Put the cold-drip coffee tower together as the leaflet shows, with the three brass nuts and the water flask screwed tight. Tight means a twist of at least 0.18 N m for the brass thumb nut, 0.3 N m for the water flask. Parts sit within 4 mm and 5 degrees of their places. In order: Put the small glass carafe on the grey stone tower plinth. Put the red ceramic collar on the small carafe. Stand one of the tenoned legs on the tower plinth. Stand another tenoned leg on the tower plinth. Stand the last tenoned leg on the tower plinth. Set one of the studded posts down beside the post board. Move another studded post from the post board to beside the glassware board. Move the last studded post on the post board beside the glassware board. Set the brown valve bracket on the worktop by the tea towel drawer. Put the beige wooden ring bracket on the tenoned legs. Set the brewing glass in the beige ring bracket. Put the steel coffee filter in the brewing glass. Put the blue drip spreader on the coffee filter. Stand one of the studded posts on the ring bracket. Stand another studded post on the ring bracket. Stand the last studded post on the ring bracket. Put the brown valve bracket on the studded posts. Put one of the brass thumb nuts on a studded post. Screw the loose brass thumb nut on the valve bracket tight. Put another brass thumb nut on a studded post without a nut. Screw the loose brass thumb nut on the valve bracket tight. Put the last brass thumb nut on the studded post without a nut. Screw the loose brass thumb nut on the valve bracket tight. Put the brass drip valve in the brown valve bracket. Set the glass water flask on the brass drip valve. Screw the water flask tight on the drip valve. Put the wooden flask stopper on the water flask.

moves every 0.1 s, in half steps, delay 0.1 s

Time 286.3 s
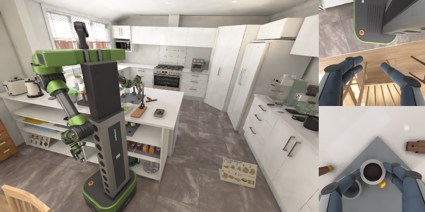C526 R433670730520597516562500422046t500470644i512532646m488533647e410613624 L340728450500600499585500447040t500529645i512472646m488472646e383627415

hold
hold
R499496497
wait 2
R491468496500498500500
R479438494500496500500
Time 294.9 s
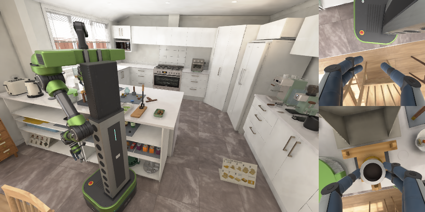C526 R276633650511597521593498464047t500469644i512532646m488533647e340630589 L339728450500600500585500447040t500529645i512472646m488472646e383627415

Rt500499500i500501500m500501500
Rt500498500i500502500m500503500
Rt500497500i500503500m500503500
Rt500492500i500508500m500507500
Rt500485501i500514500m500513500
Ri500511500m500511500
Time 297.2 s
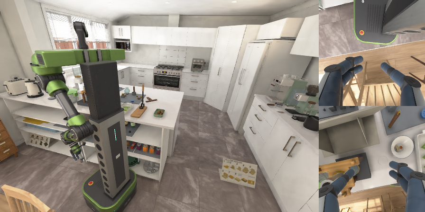C526 R315626649507598516591501459079t500451645i512548647m488547647e358639590 L339728450500600499585500447040t500529645i512472646m488472646e383627415

R645552508493504502500
R645552510493504502500
R642552511495506502500
R641552513496506500500
R638554516496508500500
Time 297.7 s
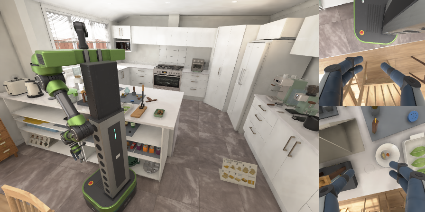C526 R343636650506599512590500457079t500451645i512548647m488547647e375647584 L339728450500600500585500447040t500529645i512472646m488472646e383627415

R636556519494508500500
R635556523494508500500
R636558526494510500500
R636560532496510500500
R634562536495512502500
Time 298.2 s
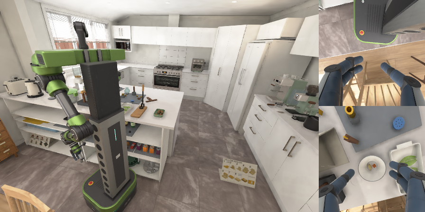C526 R370647654505600508588499452079t500451645i512548647m488547647e386650578 L339728450500600500585500447040t500529645i512472646m488472646e383627415

R631562539495512502500
R628562542493512502500
R626564545494512500500
R623566548495512502500
R616568548495512502500
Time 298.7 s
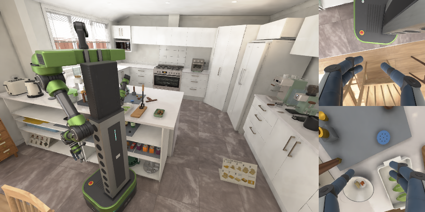C526 R395659662504600503584498446079t500451645i512548647m488547647e394649579 L339728450500600500585500447040t500529645i512472646m488472646e383627415

R599564543497508503500
R573554533499506504500
R547542523499502504500
R526528515
R516516508
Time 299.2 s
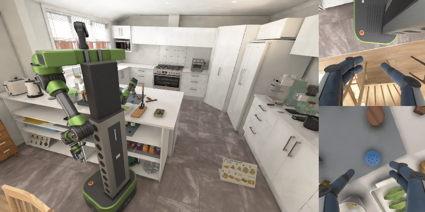C526 R414671670501600500581499441079t500451645i512548647m488547647e401647584 L340728450500600499585500447040t500529645i512472646m488472646e383627415

R509508504502500501500
R504504501
hold
hold
hold
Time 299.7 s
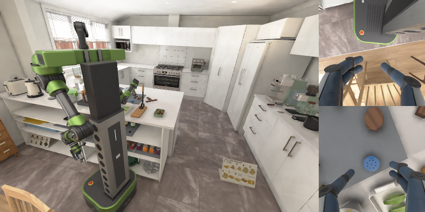C526 R416674671500600500581500441079t500451645i512548647m488547647e402647584 L339728450500600499585500447040t500529645i512472646m488472646e383627415

hold
hold
hold
R496498499
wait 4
R495518496
R494538493
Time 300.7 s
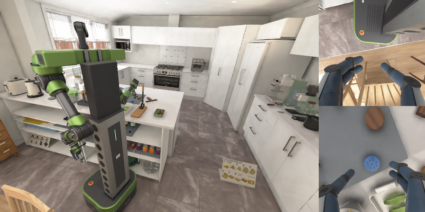C526 R416674671500600500581500441079t500451645i512548647m488547647e401647584 L339728450500600499585500447040t500529645i512472646m488472646e383627415

R493554495497502501500
R494556498
R496550499
R499542497
R499526497
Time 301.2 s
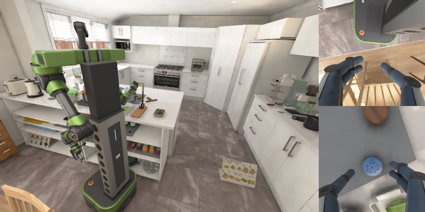C526 R415683671500600499580500441079t500451645i512548647m488547647e400648582 L339728450500600499585500447040t500529645i512472646m488472646e383627415

R499514497
hold
Rt500504500i500496500m500496500
Rt500505500m500495500
Rt500505500i500496500
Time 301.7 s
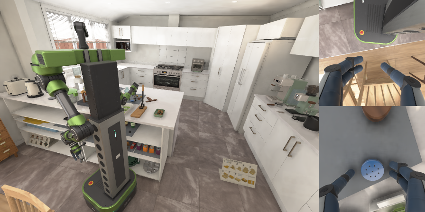C526 R415686670500600499580500441078t500452645i512547647m488547647e400648581 L339728450500600499585500447040t500529645i512472646m488472646e383627415

Rt500505500i500495500m500495500
Rt500505500m500495500
Rt500505500i500495500m500495500
Rt500505500i500495500m500495500
Rt500505500i500495500m500495500
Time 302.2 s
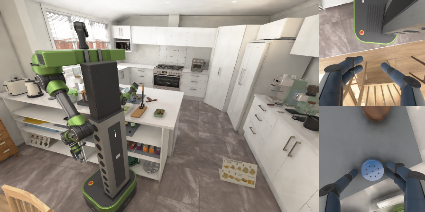C526 R415686670500600499580500441063t500460645i512540647m488539647e400648581 L339728450500600499585500447040t500529645i512472646m488472646e383627415

Rt500505500i500495500m500495500
Rt500505500i500495500m500495500
Rt500505500i500495500m500495500
Rt500505500i500494500m500495500
Rt500501500i500494500m500494500
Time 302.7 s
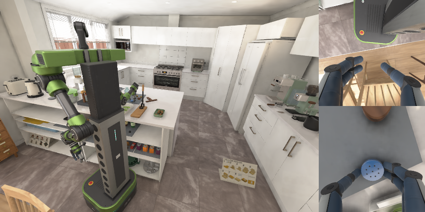C526 R415686670500600499580500441048t500468646i512533647m488532647e400648581 L339728450500600499585500447040t500529645i512472646m488472646e383627415

Rt500511497i500491498m500491498
Rt500524492i500483495m500483495
Rt500533486i500476492m500476492
Rt500532487
Ri500474492m500475492
Rt500530489i500473492
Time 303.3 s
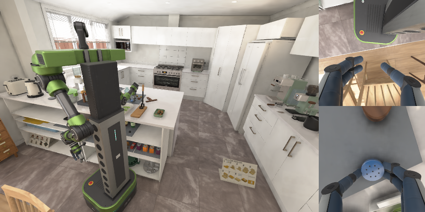C526 R415686671500600499580500441042t500471644i512531647m488530647e400648581 L339728450500600499585500447040t500529645i512472646m488472646e383627415

hold
R499494497
R498478499
R498462499
R498448499
R500448500
R501460498
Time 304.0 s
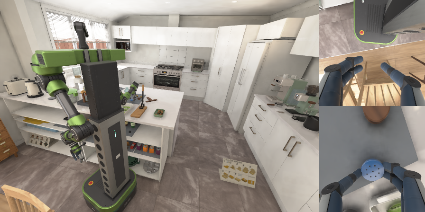C526 R415682671500600499580500440042t500471644i512531647m488530647e400648582 L339728450500600499585500447040t500529645i512472646m488472646e383627415

hold
hold
hold
hold
R477476487500494500500
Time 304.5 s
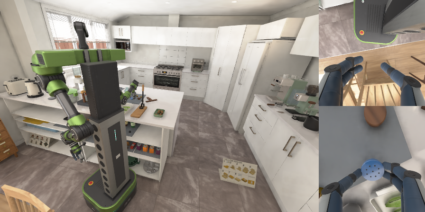C526 R415677671500600499580500441042t500471644i512531647m488530647e401647583 L339728450500600499585500447040t500529645i512472646m488472646e383627415

R455454473501488498500
R423436457501484498500
R402432444501484498500
R384436439500486500500
R375438440500486500500
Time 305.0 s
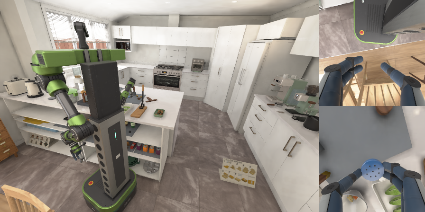C526 R403668665501600500585499447042t500471644i512531647m488530647e398649581 L339728450500600499585500447040t500529645i512472646m488472646e383627415

R369440444499488502500
R365438449499490502500
R364440453499492502500
R364440457500492500500
R363440461
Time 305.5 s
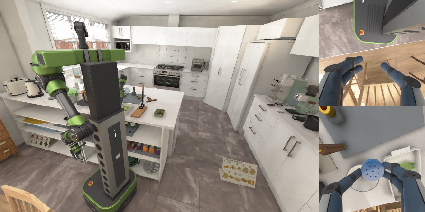C526 R378657655501600500588499453042t500471644i512531647m488529647e390651576 L339728450500600499585500447040t500529645i512472646m488472646e383627415

R363438465500494500500
R361436471501494503500
R360436473501494503500
R359436476499494502500
R358434478499494502500
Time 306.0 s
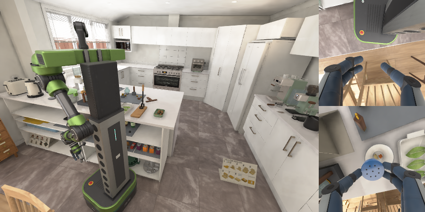C526 R351645649501600501590500457042t500471644i512531647m488529647e382649580 L339728450500600499585500447040t500529645i512472646m488472646e383627415

R359434481499492502500
R362434484
R363436487500492500500
R364440489500492500500
R363442493502490501500
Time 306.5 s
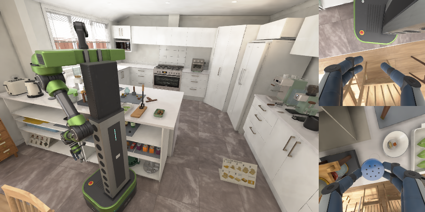C526 R324633647501600500592499461042t500471644i512531647m488529647e368643589 L339728450500600499585500447040t500529645i512472646m488472646e383627415

R360446496501488503500
R356448501501486503500
R352452504500484500500
R353460507500480500500
R361472510500476500500
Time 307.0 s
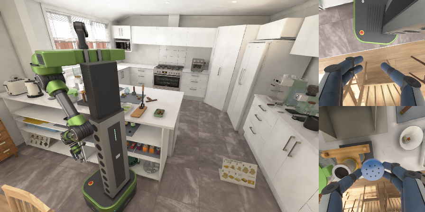C526 R296623647501600500595499469042t500471644i512531647m488529647e350632596 L339728450500600499585500447040t500529645i512472646m488472646e383627415

R389494510500472500500t500529490i500472491m500474491
R422512508500472500500
R453522505502476501500
R473520502502482501500
R487512501
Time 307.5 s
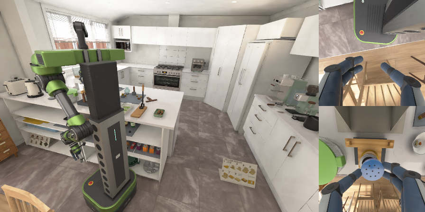C526 R277623649502600500599498486042t500471644i512531647m488529646e339623599 L339728450500600499585500447040t500529645i512472646m488472646e383627415

hold
R497502497
R500500496499498502500
hold
hold
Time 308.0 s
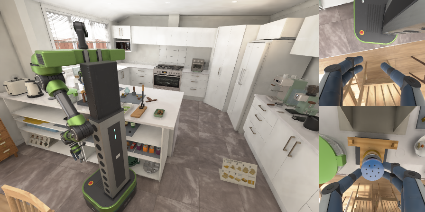C526 R276625649502600501599498489042t500471644i512531647m488529646e339623599 L339728450500600499585500447040t500529645i512472646m488472646e383627415

hold
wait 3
R505498498
hold
hold
hold
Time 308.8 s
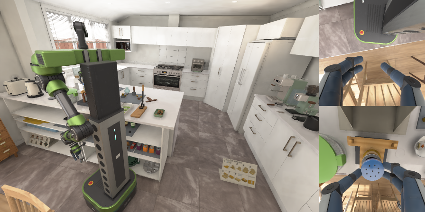C526 R276625649502600500599498490042t500471644i512531647m488529646e339623599 L339728450500600499585500447040t500529645i512472646m488472646e383627415

hold
R501506503503500499500
R500514504503500497500
R499520504
R499522502
R500520500
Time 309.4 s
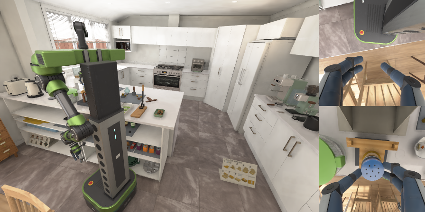C526 R276627650503600502599497490042t500471644i512531647m488529646e339624599 L339728450500600499585500447040t500529645i512472646m488472646e383627415

R501518498
hold
hold
hold
hold
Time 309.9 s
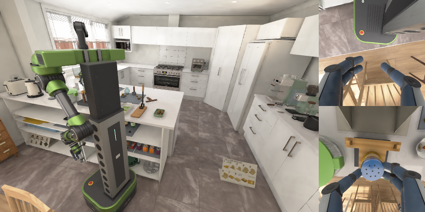C526 R276630650503600502599497490042t500471644i512531647m488529646e340625598 L339728450500600499585500447040t500529645i512472646m488472646e383627415

R503500499
R503502497t500523494i500479494m500481495
Rt500508499i500493499m500493499
R503502497t500499500i500501500m500501500
Rt500498500i500502500m500502500
Rt500498500i500503500m500503500
Rt500497500i500504500m500504500
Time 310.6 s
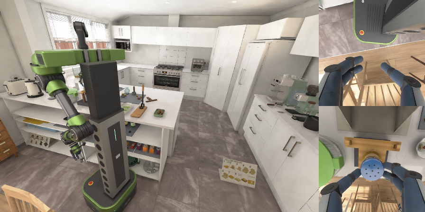C526 R276630650503600502599497490047t500468645i512533647m488531646e340625598 L339728450500600500585500447040t500529645i512472646m488472646e383627415

Rt500487500i500511500m500514500
Rt500483500i500511500
Rt500489501
Rt500497501
R501492498t500506500i500495500m500495500
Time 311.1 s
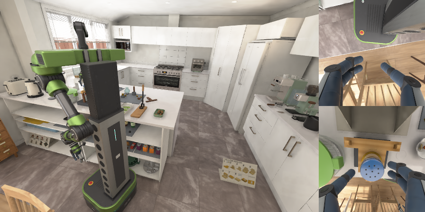C526 R276631650503600502599497490075t500452645i512545647m488544647e341625597 L339728450500600499585500447040t500529645i512472646m488472646e383627415

R503468499502502501500t500512500i500488500m500488500
R507438503504502500500t500512500m500489500
R522414521513500501500t500508499i500494499m500494499
R538406545522496500500t500502500i500497500m500498500
R558416572529490498500t500509498i500493499m500493499
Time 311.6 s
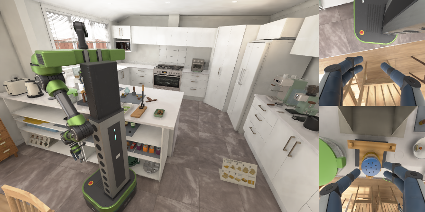C526 R278622651503600505599498489051t500465645i512534646m488534646e339623599 L339728450500600499585500447040t500529645i512472646m488472646e383627415

R572432591529484497500t500500501i500499500m500500501
R582454603529480498500t500499500i500501500
R586472609529478498500
R588486610530476501500m500501500
R589494606530476501500
